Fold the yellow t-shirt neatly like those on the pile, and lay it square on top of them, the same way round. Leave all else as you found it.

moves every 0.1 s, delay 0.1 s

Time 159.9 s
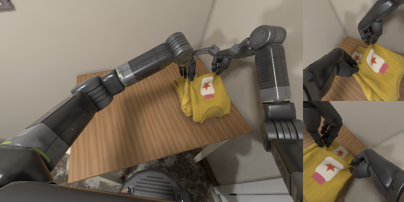C555 R576610371500599489458510590001t514541623i521556625m504557626r487551622l472552609e594595287 L545610363525596486468494405000t518464626i522446627m504450625r487453621l472451610e454583316

R496506508498500499500 L496506507498500500500
R496506508 L496506508
R496506508499500500500 L496506509499500499500
R496506509499500499500 L496507508499500499500
R496506509499501499500 L495507509499500499500
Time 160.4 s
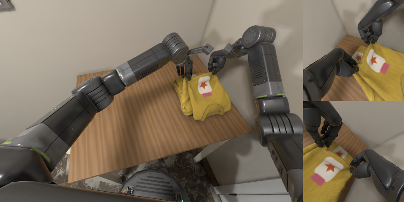C555 R574614376500599486458513590001t514541623i521556625m504557625r487551622l472552609e591593291 L543614368526595482468491406000t518464626i522446627m504450625r487453621l472451610e454584316

R495506509 L495507509499500500500e501497502
R495506509499500500500 L495506509499500500500
R496506509 L495505509
R496506509 L496505509499500499500
R496506509500500499500 L496506509
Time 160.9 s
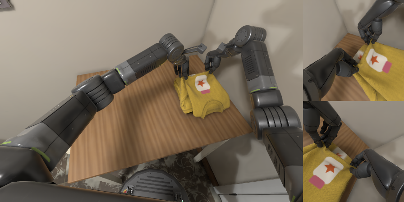C555 R573618381501599483459516590001t514541623i521556625m504557625r487551622l472552609e587589294 L541618373526594480468490406000t518464626i522446627m504450625r487453621l472451610e454583316

R496505508499500499500 L496506509
R496505508 L496505508
R496505508 L496505507
R496504507 L496505507
R496504506 L496505506
